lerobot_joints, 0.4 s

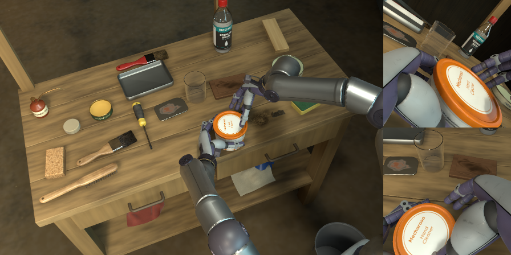R joints -3 27 86 -22 40 66, 614 -271 115, 6 57 -82, 71 -61 -36, 99, tips 16 -6 137, 28 109 138, 5 109 138, -17 110 134. L joints -21 67 58 85 32 -38, 628 -232 47, -19 -93 -31, -98 20 0, 106, tips 16 18 133, 29 -119 136, 5 -118 136, -18 -117 133. Camera 172 389 1143, 42 -41 -81, -76 -65 -7
{"right_j1.pos": -2.8, "right_j2.pos": 27.2, "right_j3.pos": 86.3, "right_j4.pos": -22.1, "right_j5.pos": 40.3, "right_j6.pos": 66.0, "right_grip.pos": 94, "right_thumb_x.pos": 16.1, "right_thumb_y.pos": -6.3, "right_thumb_z.pos": 137.3, "right_index_x.pos": 27.8, "right_index_y.pos": 109.1, "right_index_z.pos": 138.0, "right_middle_x.pos": 5.5, "right_middle_y.pos": 109.3, "right_middle_z.pos": 137.9, "right_ring_x.pos": -17.1, "right_ring_y.pos": 109.5, "right_ring_z.pos": 133.6, "left_j1.pos": -20.9, "left_j2.pos": 67.2, "left_j3.pos": 58.1, "left_j4.pos": 84.8, "left_j5.pos": 31.8, "left_j6.pos": -38.1, "left_grip.pos": 100, "left_thumb_x.pos": 16.2, "left_thumb_y.pos": 17.7, "left_thumb_z.pos": 132.9, "left_index_x.pos": 28.8, "left_index_y.pos": -118.5, "left_index_z.pos": 135.7, "left_middle_x.pos": 5.5, "left_middle_y.pos": -118.5, "left_middle_z.pos": 136.3, "left_ring_x.pos": -17.7, "left_ring_y.pos": -117.0, "left_ring_z.pos": 133.2}

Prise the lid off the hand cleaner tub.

{"right_j1.pos": -3.1, "right_j2.pos": 26.7, "right_j3.pos": 92.5, "right_j4.pos": -25.3, "right_j5.pos": 35.1, "right_j6.pos": 70.3, "right_grip.pos": 94, "right_thumb_x.pos": 16.3, "right_thumb_y.pos": -6.6, "right_thumb_z.pos": 137.2, "right_index_x.pos": 27.7, "right_index_y.pos": 109.6, "right_index_z.pos": 138.0, "right_middle_x.pos": 5.5, "right_middle_y.pos": 109.1, "right_middle_z.pos": 137.9, "right_ring_x.pos": -17.4, "right_ring_y.pos": 109.5, "right_ring_z.pos": 133.6, "left_j1.pos": -20.9, "left_j2.pos": 67.2, "left_j3.pos": 58.1, "left_j4.pos": 84.8, "left_j5.pos": 31.8, "left_j6.pos": -38.1, "left_grip.pos": 88, "left_thumb_x.pos": 16.6, "left_thumb_y.pos": 11.5, "left_thumb_z.pos": 134.9, "left_index_x.pos": 26.8, "left_index_y.pos": -98.8, "left_index_z.pos": 137.9, "left_middle_x.pos": 5.5, "left_middle_y.pos": -98.5, "left_middle_z.pos": 137.4, "left_ring_x.pos": -16.1, "left_ring_y.pos": -97.6, "left_ring_z.pos": 133.7}
